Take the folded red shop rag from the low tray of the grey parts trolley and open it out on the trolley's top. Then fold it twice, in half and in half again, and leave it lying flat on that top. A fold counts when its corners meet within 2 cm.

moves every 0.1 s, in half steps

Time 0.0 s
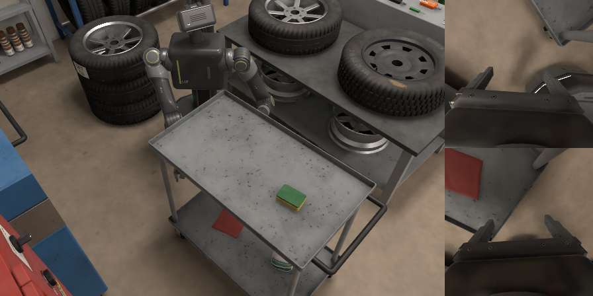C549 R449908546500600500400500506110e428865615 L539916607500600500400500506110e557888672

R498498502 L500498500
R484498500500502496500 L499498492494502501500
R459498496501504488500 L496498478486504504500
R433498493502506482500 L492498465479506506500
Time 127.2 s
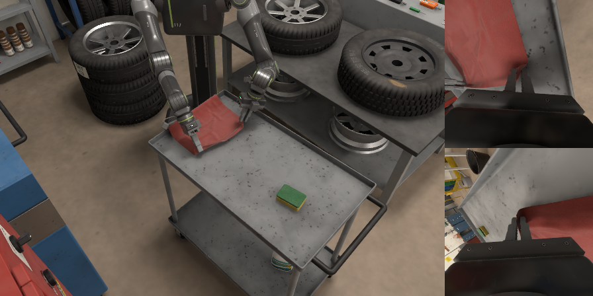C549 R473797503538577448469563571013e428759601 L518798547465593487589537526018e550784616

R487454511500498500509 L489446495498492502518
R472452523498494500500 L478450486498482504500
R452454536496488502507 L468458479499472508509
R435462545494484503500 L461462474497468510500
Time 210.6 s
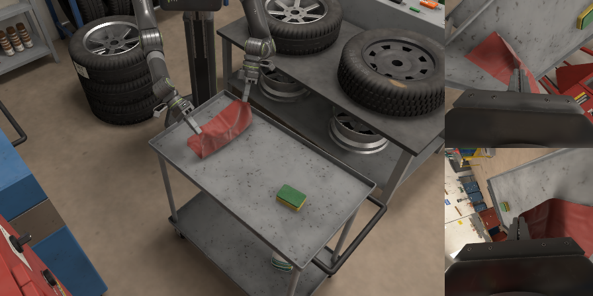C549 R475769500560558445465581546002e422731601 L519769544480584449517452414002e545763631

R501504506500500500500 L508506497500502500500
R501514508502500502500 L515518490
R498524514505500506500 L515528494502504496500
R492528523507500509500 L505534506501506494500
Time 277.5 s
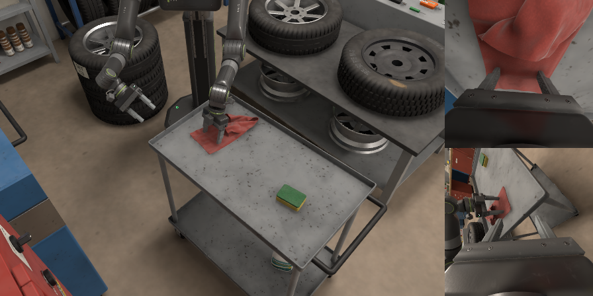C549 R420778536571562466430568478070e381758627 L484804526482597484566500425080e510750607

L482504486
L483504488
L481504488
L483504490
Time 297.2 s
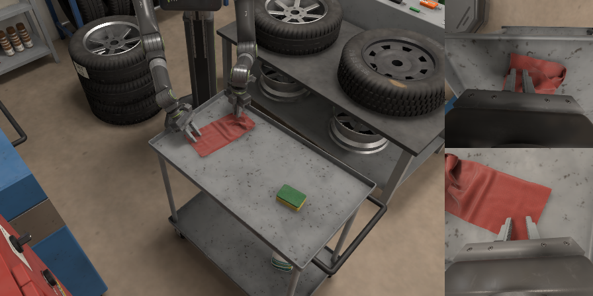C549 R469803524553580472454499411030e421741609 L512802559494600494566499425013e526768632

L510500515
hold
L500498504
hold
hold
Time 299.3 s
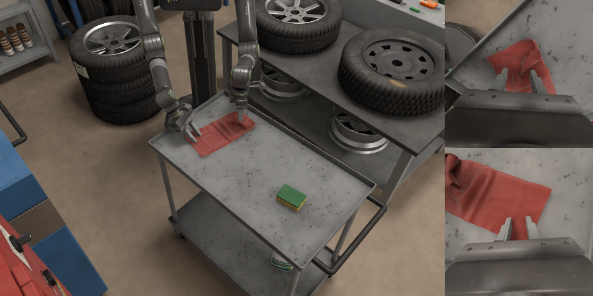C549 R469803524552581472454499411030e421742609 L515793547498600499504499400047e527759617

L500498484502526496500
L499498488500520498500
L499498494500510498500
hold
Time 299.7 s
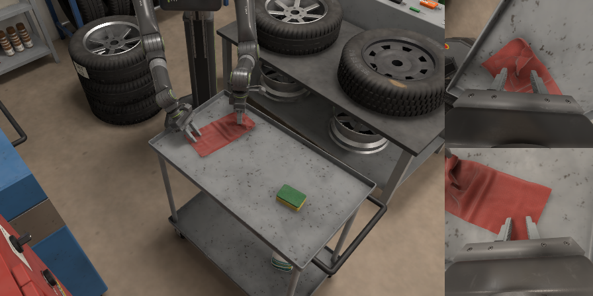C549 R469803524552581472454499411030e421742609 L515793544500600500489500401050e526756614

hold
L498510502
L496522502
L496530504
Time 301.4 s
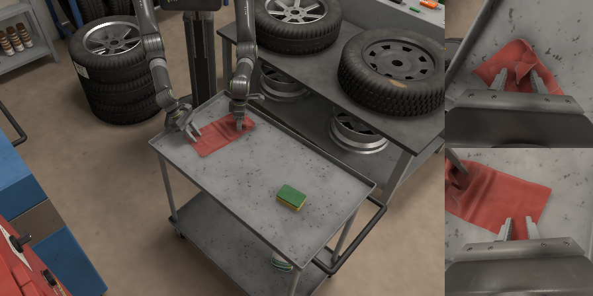C549 R469803524552581472454499411030e421742609 L515804544501600500489501401050e524758616

L498500502
L498500502498502500504
hold
L498500504500500500508
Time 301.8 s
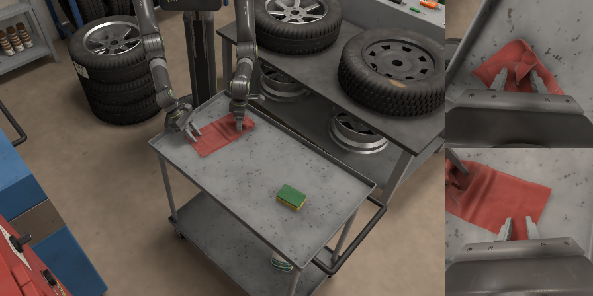C549 R469803524552581472454499411030e421742609 L515804544500600500489500401050e525758617

L499500506
L499500506500500500512
L499502506
L499502506500500500503
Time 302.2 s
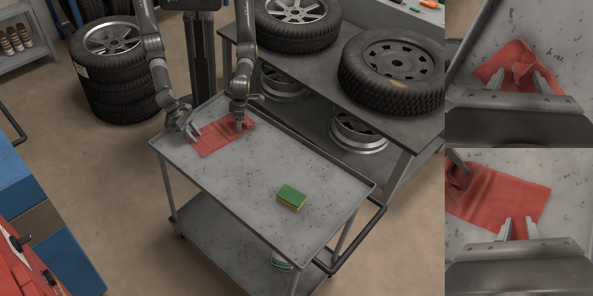C549 R469803524552581472454499411030e421742609 L515804545500600500489500401062e525759617

L501502508
L501502508500500500505
L501502508
L501502508500500500504
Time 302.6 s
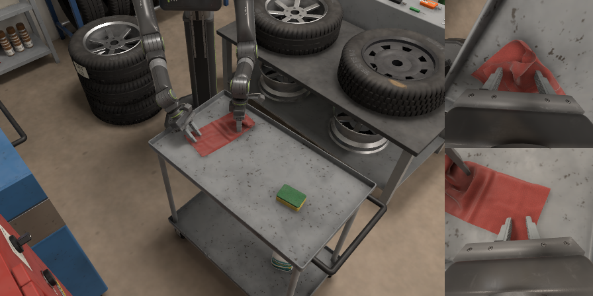C549 R469803525552581472454499411030e421742609 L515804546500600500489500401070e525760618

hold
L501502506500500500504
L499502508
L499502508500500500504
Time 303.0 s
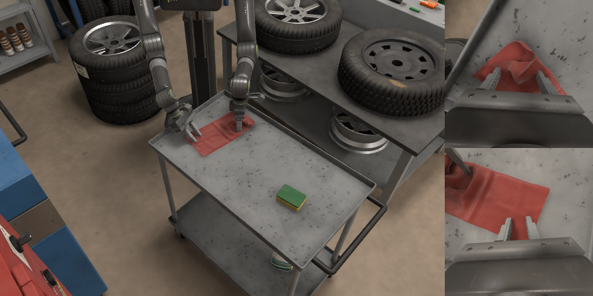C549 R469803525552581472454499411030e421742609 L515804547500600500489500401077e525760619

L501502508
L501502508500500500504
L501502508
L501502508
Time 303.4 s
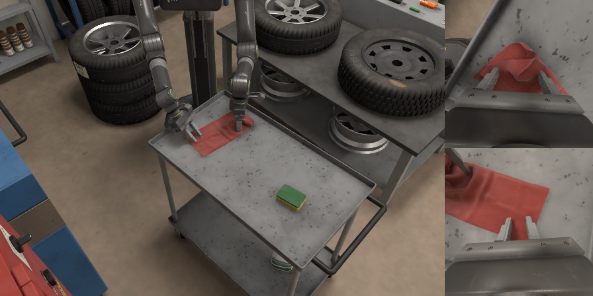C549 R469803525552581472454499411030e421742609 L515804548500600500489500401084e525761620

hold
L501502506
hold
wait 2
L500488504
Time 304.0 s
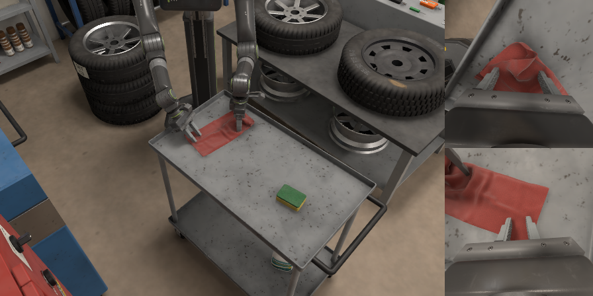C549 R469803525552581472454500411030e421742609 L515804549500600500489500401084e525761620

L500474504
L498462502
L498454502500498500505
L500456502498488504500
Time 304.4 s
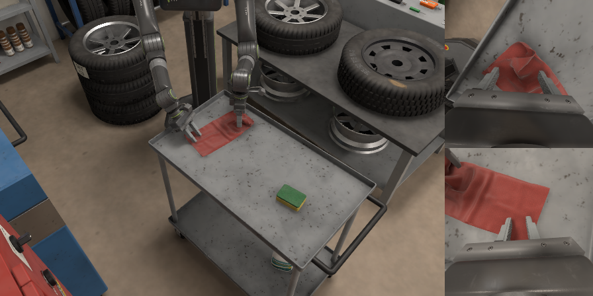C549 R469803525552581472454499411030e421742609 L515797549500600500489500401085e526760619

L500462504495476509509
L503470506493472511500
L503474508493472511504
R496504504 L503476506495472511500
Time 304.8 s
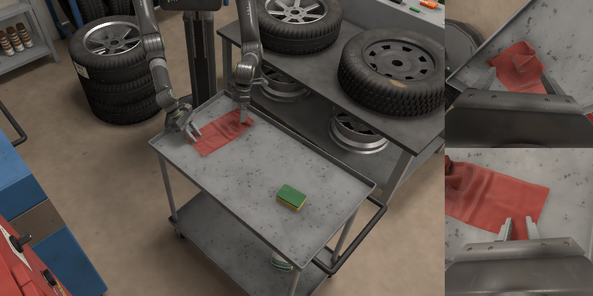C549 R469803525552581472454499411030e421742609 L516790550494600495507496400098e531760621

L502476504495472511500
R496502504 L500480504495476509500
L500486504497482506500
L500492502
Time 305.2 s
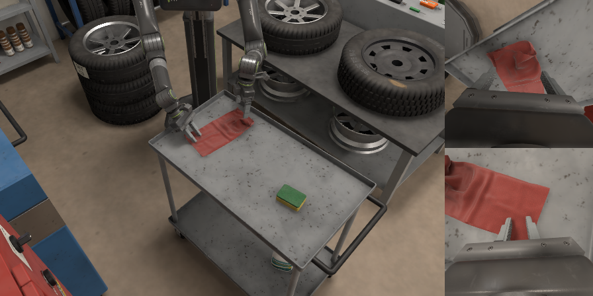C549 R469803524552581473454500411030e421741609 L517786550488599490528493404098e535761622

L498496502498498500503
hold
L498498502
hold
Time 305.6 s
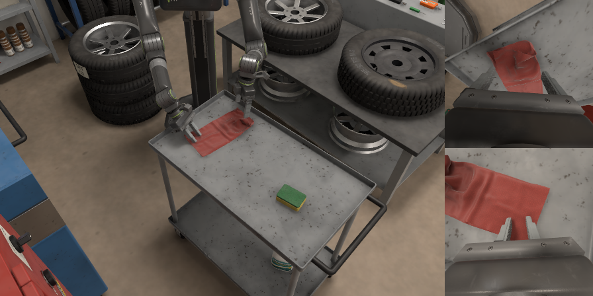C549 R469803524552581473454500411030e421741609 L517785550487599489529493405101e535761623

hold
hold
L498502496500502500460
L497504492502504498460
L497506490502506496460
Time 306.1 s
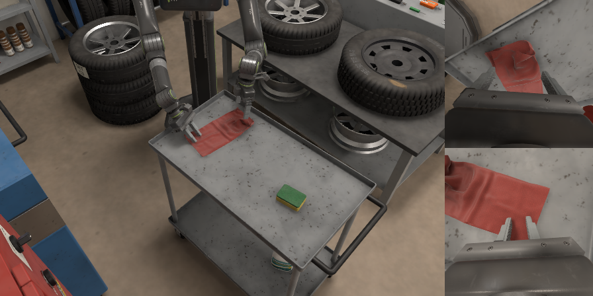C549 R469803524552581472454500411030e421741609 L517786549488599489527493404101e535760622

L497508490502506496500
L499508490504506496500
R497504506 L499508488504508496460
L496508486502508496460
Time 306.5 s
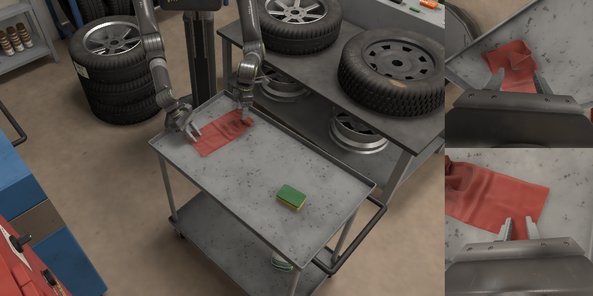C549 R469803524552581472454499411030e421741609 L516789546491599493521495402061e532759619

R497502506 L497510488502508496460
L499508488502508496460
L498508486504508496469
L496510486504506496500
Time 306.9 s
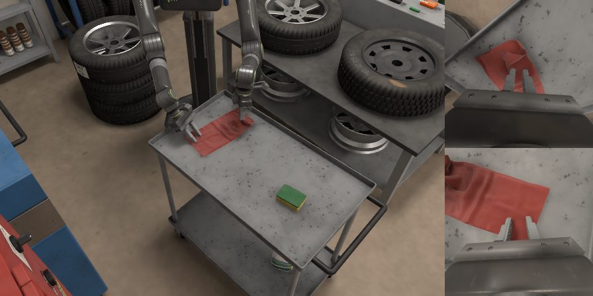C549 R469803524552581472454499411030e421742609 L516791543494600496515497401013e530757616

L497512488502506496500
L499520492502506496500
L500528496
L498532498500502498500
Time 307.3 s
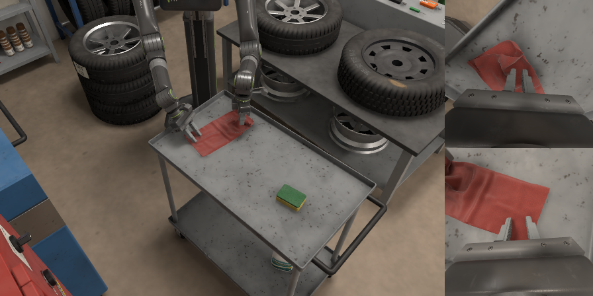C549 R469803524552581472454499411030e421742609 L516796541496600497512498401013e528756614

L498532500
L498526502
L500520504
L504510504
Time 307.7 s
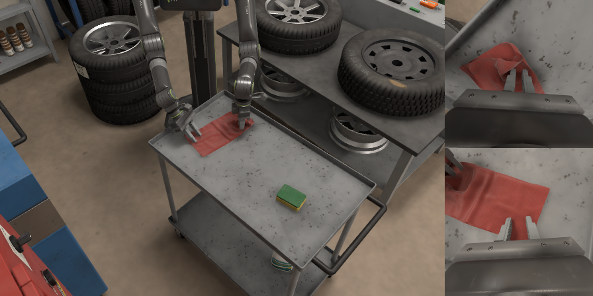C549 R469803524552581472454499411030e421742609 L516802541496600497511497401013e527757615

L511502505
L517500504
L519498506
L521498506
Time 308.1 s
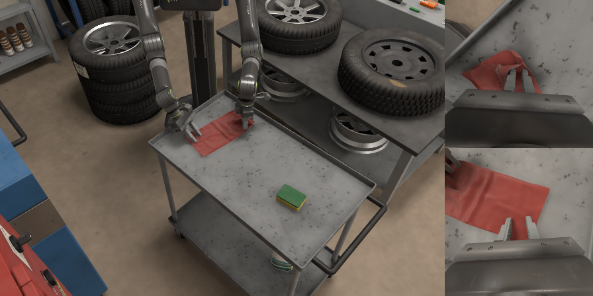C549 R469803524552581472454499411030e421742609 L520803542496600497511497401013e530757616

L521498506
L521498506
L523498506
L523498506
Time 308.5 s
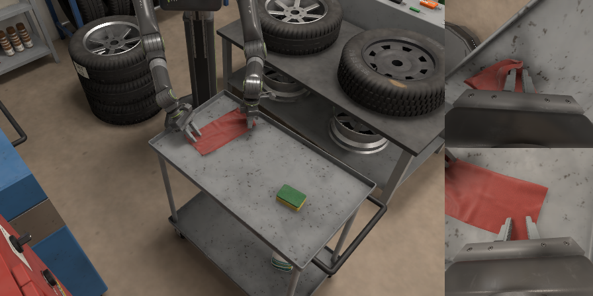C549 R469803524552581472454499411030e421742609 L526803542496600497511497401013e534757617

L521500506
L521500506
L521498506
L517498504
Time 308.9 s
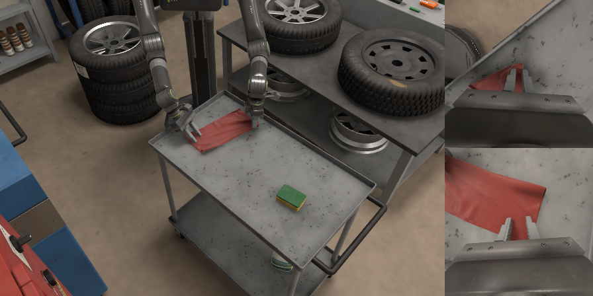C549 R469803524552581472454499411030e421742609 L530803543496600497511497401013e537757618

L513498505
R496504504 L506498503
L502498502
R497502506
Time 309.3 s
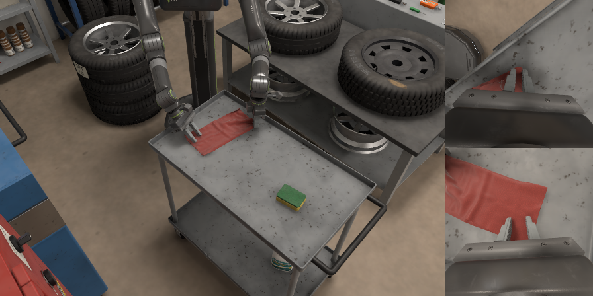C549 R469803524552581472454499411030e421741609 L532803543496600497511497401013e539757618

hold
hold
L496488502500500500506
L496476502500500500514
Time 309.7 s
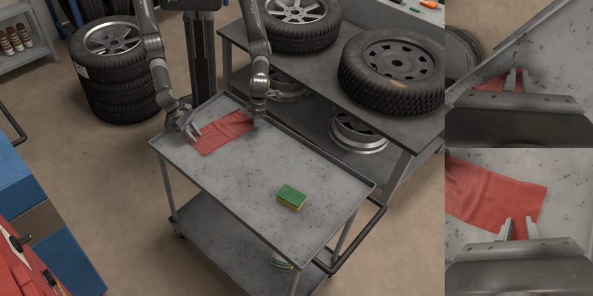C549 R469803524552581472454499411030e421742609 L532801543496600497511497401013e539757618

L498466502
L498464502500498500521
L495472507500490500500
L491480511502482500514
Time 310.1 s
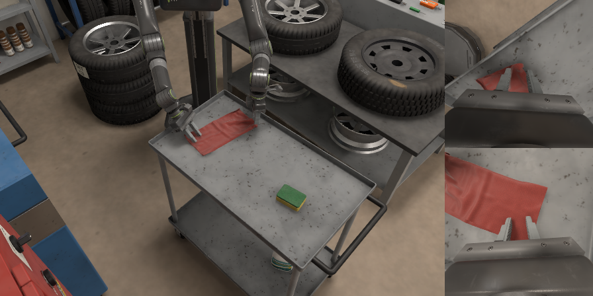C549 R469803524552581472454499411030e421742609 L531795544496600496515497401034e540756617

L487490513502474498500
L484496516502470498506
L482498518504468498500
L486498516504468498505
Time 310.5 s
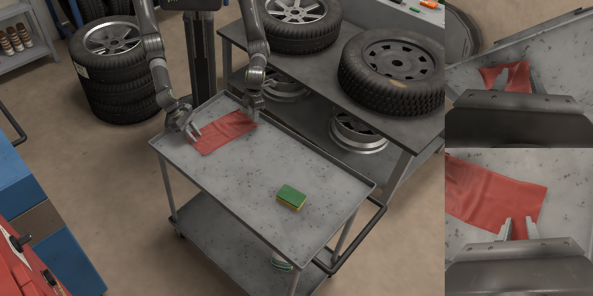C549 R469803524552581472454499411030e421742609 L528794547499600498539499408050e537758619

L486498516502470500500
L486498516502470500503
L487498513502474498500
L489500511502482498500
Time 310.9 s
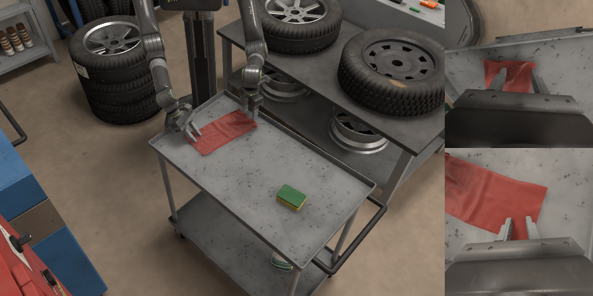C549 R469803524552581472454499411030e421742609 L526794550500600499557500418053e535759620

L493506507502490500500
L496514502
L498520502
L498522502
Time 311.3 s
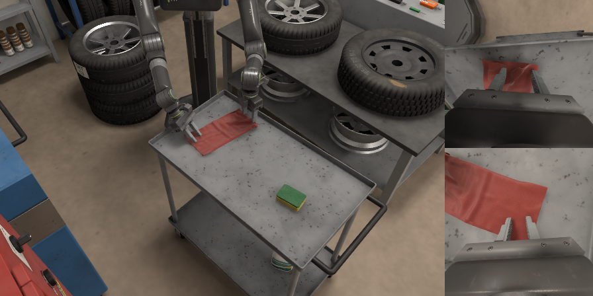C549 R469803524552581472454499411030e421742609 L525798550499600500560501420053e534760621

L498522502
L500520502
L500518502
L498512502
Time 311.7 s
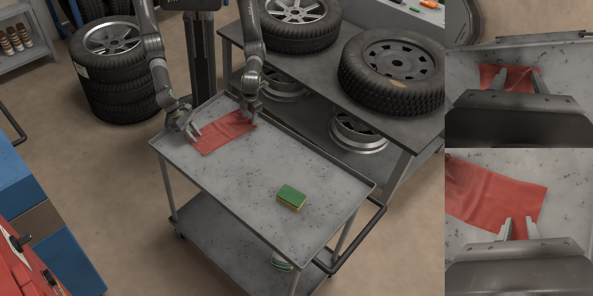C549 R469803524552581472454499411030e421742609 L525803550499600500560501420053e534761622

L498506502
hold
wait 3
L498500502
hold
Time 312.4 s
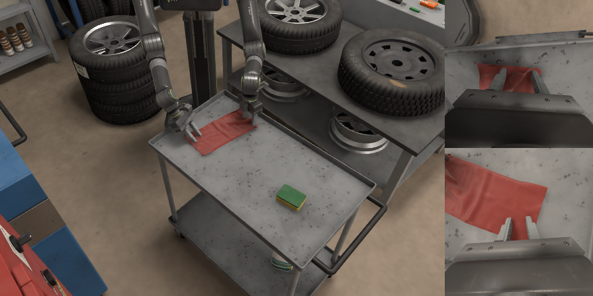C549 R469803524552581472454499411030e421742609 L525803550499600500560500420053e533761622

L498500502
L498500500
hold
L498500502500500500504
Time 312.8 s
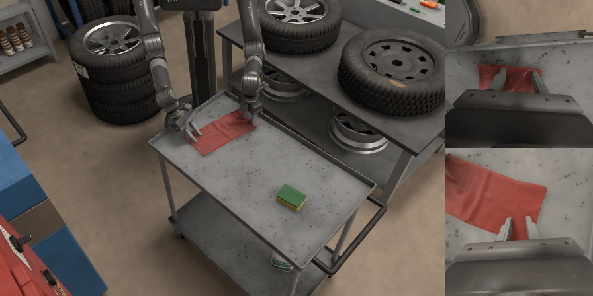C549 R469803524552581472454499411030e421742609 L525804550499600500560500420053e533761622

hold
L498502502
hold
L498502502500500500504
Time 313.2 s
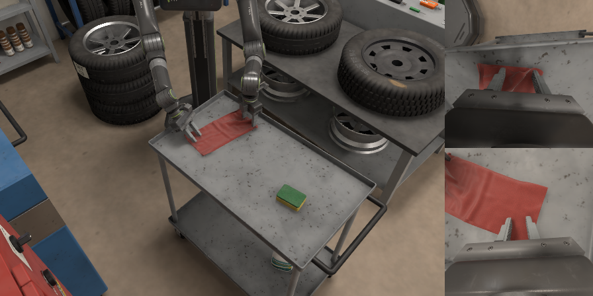C549 R469803525552581472454499411030e421742609 L525804550500600500560500420057e533761622

L498502504
L497502506500500500504
R496504504
L497502506500500500503
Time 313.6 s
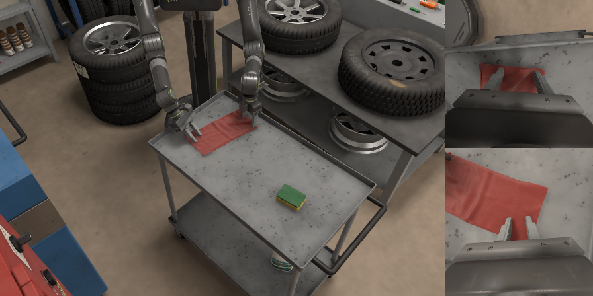C549 R469803524552581472454499411030e421741609 L525804551500600499559500420065e533762623

R496502504 L495502507
L495502507502500500504
hold
L496504504500500500504
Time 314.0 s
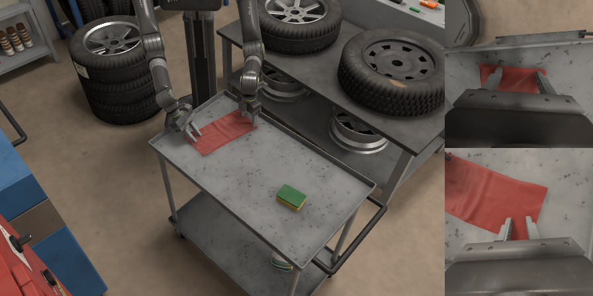C549 R469803524552581472454500411030e421741609 L524804551500600500559500420072e533762623

L495504507
L495504507502500500504
L497502506
L497502506
